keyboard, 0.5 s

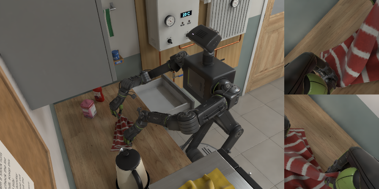R -248 1000 1043, -1 100 -2, -81 -2 -59, 0, tips 15 40 125, 21 53 126, 3 48 126, -13 47 122, -27 49 109. L -170 1076 888, -4 100 -2, 97 4 26, 0, tips 16 -48 120, 21 -54 125, 5 -53 123, -13 -51 122, -27 -53 109. Base. Camera 2002, -6 62 78, 100 9 0

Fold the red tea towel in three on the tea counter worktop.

L> a1 r24 j1 middle 0 1 0 little 0 1 0
